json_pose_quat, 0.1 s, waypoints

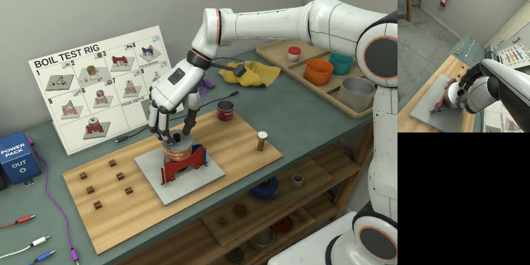R 538 236 1013, -1 1 -100, -6 100 1, 31, tips 21 40 176, 34 93 178, 8 93 177, -14 58 89, -31 56 81. Base. Camera -64 503 1629, 64 -35 -68, -49 -87 0
{"arm": {"position": [0.538, 0.236, 1.013], "rotation": [0.003, 0.031, -0.999, -0.006], "gripper": 0.031, "thumb": [0.021, 0.040, 0.176], "index": [0.034, 0.093, 0.178], "middle": [0.008, 0.093, 0.177], "ring": [-0.014, 0.058, 0.089], "little": [-0.031, 0.056, 0.081]}, "base": [0.000, 0.000, 0.000]}

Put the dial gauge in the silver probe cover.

{"arm": {"position": [0.534, 0.227, 1.033], "rotation": [0.002, 0.031, -0.999, -0.006], "middle": [0.009, 0.093, 0.177], "ring": [-0.014, 0.058, 0.092], "little": [-0.030, 0.056, 0.083]}}
